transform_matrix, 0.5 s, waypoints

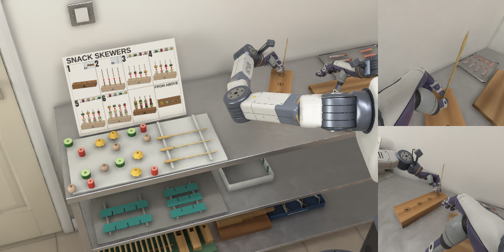R 467 117 153, -1 48 -88, 95 28 14, 96, tips 15 -12 123, 21 106 124, 4 106 125, -13 107 122, -28 104 102. L 665 243 82, -11 -71 -70, -99 16 -1, 0, tips 16 -35 125, 16 -56 125, 6 -45 62, -10 -43 56, -22 -42 51. Base. Camera -885 645 1261, 72 -1 -69, -2 -100 -1
right matrix: -0.313 0.950 -0.015 0.467 0.830 0.281 0.482 0.117 0.462 0.138 -0.876 0.153; gripper: 0.096; thumb: 0.015 -0.012 0.123; index: 0.021 0.106 0.124; middle: 0.004 0.106 0.125; ring: -0.013 0.107 0.122; little: -0.028 0.104 0.102
left matrix: -0.125 -0.986 -0.108 0.665 -0.688 0.165 -0.707 0.243 0.715 -0.014 -0.699 0.082; gripper: 0.000; thumb: 0.016 -0.035 0.125; index: 0.016 -0.056 0.125; middle: 0.006 -0.045 0.062; ring: -0.010 -0.043 0.056; little: -0.022 -0.042 0.051
base: 0.000 0.000 0.000

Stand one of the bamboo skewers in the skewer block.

right matrix: -0.312 0.950 -0.015 0.467 0.830 0.281 0.482 0.117 0.462 0.138 -0.876 0.153
left matrix: -0.125 -0.986 -0.108 0.665 -0.688 0.165 -0.707 0.244 0.715 -0.014 -0.699 0.071; thumb: 0.017 -0.044 0.122; index: 0.018 -0.046 0.122; ring: -0.011 -0.044 0.055; little: -0.021 -0.042 0.051
